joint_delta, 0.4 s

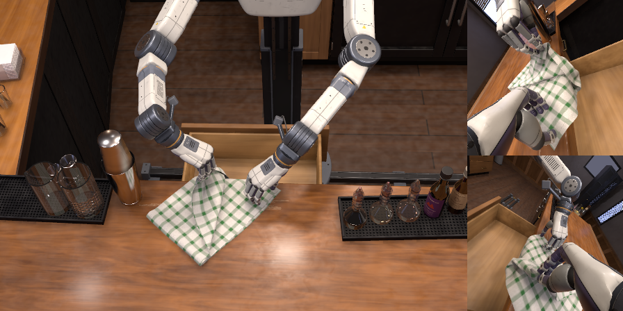R joints 67 25 -44 49 86 -86 -67, 680 -203 1144, 0 1 -100, 17 99 1, 0, tips 16 38 125, 23 50 126, 4 53 126, -13 47 122, -28 49 109. L joints 71 4 -73 40 88 -55 -39, 696 -38 1067, 0 0 -100, -42 91 0, 41, tips 15 -18 124, 21 -75 125, 4 -75 126, -13 -76 121, -27 -78 109. Torso joints 901. Base. Camera 1639 40 2453, -61 -10 -79, -7 100 -7

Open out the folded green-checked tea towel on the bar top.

R501499500497500500499500t501525489i497488495m500492496r500500499l500501500 L499498501496501500497492t500495500i500505500m501503499r500504500l500506500 B500500500
